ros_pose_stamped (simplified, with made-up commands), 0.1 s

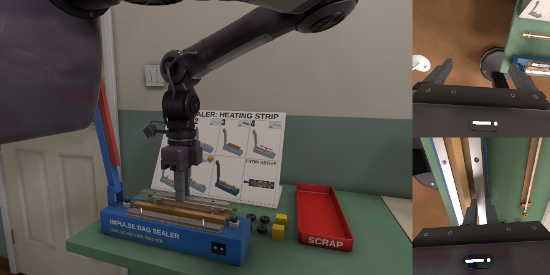R 391 -102 99, 0 0 -100, 100 -2 0, 15. L 494 289 347, 0 0 -100, 0 -100 0, 110. Base. Camera -130 -349 341, 92 33 -18, 34 -94 0
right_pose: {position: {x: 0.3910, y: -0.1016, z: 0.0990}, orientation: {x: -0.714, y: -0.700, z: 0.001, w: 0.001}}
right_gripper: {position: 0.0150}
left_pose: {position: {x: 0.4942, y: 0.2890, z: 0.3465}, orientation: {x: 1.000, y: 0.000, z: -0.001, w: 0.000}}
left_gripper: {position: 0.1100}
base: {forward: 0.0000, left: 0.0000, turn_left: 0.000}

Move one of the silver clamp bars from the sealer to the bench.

right_pose: {position: {x: 0.3966, y: -0.1020, z: 0.0995}, orientation: {x: -0.714, y: -0.700, z: 0.000, w: 0.001}}
right_gripper: {position: 0.0096}
base: {forward: 0.0002, left: -0.0001, turn_left: 0.000}
